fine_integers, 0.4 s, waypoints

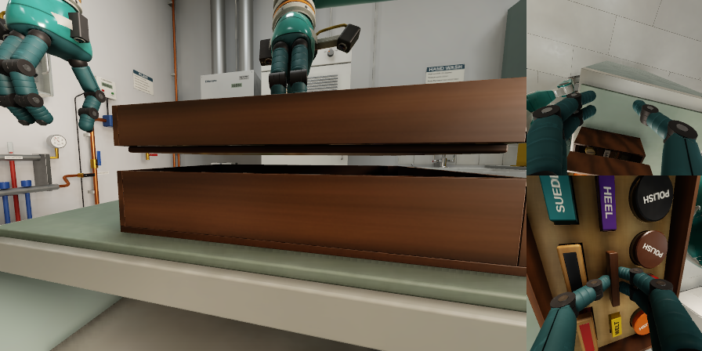R 433 -84 977, -27 9 -96, -89 36 28, 6, tips 0 -12 144, 12 11 147, -12 11 147. L 508 226 996, 0 0 -100, 98 -19 0, 51, tips 0 35 146, 12 -33 147, -12 -33 147. Base. Camera 182 -13 939, 99 -14 -9, -14 -99 0
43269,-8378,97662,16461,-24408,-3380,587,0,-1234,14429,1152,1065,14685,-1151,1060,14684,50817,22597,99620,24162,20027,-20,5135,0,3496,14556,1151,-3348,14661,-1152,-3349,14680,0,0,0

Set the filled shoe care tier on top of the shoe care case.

43133,-8615,97569,16474,-24257,-3412,0,0,971,13327,1152,-1302,13347,-1151,-1293,13394,50782,22598,99648,24159,20024,-16,5173,0,3535,14593,1151,-3384,14666,-1152,-3385,14685,-3,8,-2
